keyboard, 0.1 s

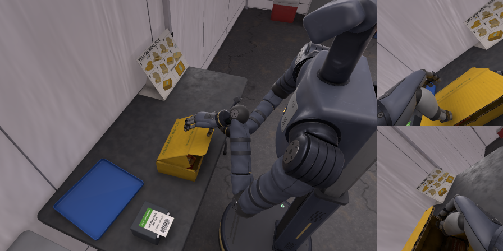R 38 864 845, -99 6 10, 10 2 99, 0, tips 11 39 124, 17 51 125, 5 52 125, -13 52 121, -27 53 109. L 22 773 689, -29 95 11, 90 31 -32, 78, tips 15 0 125, 21 -93 125, 4 -93 125, -13 -94 121, -28 -95 107. Base. Camera 1759, -2 73 68, 100 3 0

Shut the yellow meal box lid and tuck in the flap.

L> f1
